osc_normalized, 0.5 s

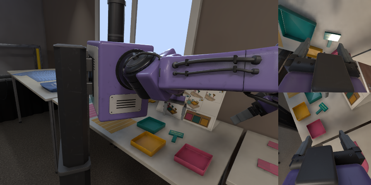R 470 -278 246, -11 63 -77, 99 17 0, 94. L 425 65 98, -20 -19 -96, 67 -74 0, 94. Base. Camera -112 -601 473, 40 87 -29, 92 -40 8

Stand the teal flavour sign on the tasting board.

[0.000, 0.000, 0.000, 0.000, 0.000, 0.000, -1.00, -0.013, -0.204, -0.300, -0.036, 0.055, 0.008, -1.00, 0.000, 0.000, 0.000]
